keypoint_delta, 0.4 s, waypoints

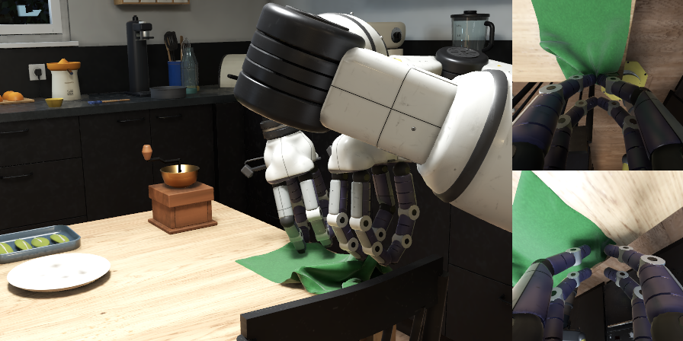R 118 448 1362, 27 96 -6, 21 0 98, 28, tips 29 -27 234, 29 27 235, -29 27 235, -29 -27 235. L 213 399 1128, 7 99 -12, 85 0 53, 0, tips 30 10 236, 29 -14 235, -29 -10 236, -29 10 236. Camera 1232, 0 21 98, 100 2 0

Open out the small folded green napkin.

R499500494503500514496500484t500508500i500492500m500492500r500508500 L500500500504500502496500497t500486494i500518492m500520491r500480491
